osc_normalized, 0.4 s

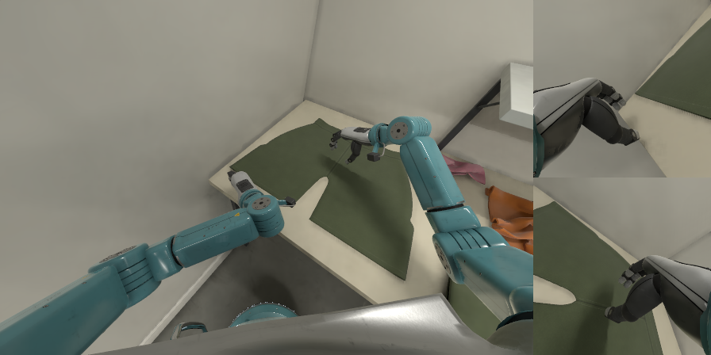R 573 -330 87, 12 6 -99, 90 40 14, 55, tips 15 12 124, 21 81 125, 4 82 125. L 490 23 53, 37 17 -91, -83 -37 -41, 55, tips 15 -12 125, 21 -82 126, 4 -82 125. Base. Head -8 52. Camera 143 -10 556, 61 -8 -79, -14 -99 0

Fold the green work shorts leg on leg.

[0.000, 0.000, 0.000, 0.000, 0.000, 0.000, -0.15, 0.000, 0.000, 0.000, 0.000, 0.000, 0.000, 0.000, 0.000, 0.000, 0.000, 0.000, 0.000, 0.000, 0.000, 0.000, -0.16, 0.000, 0.000, 0.000, 0.000, 0.000, 0.000, 0.000, 0.000, 0.000, 0.024, -0.004, 0.064, 0.000, 0.000]
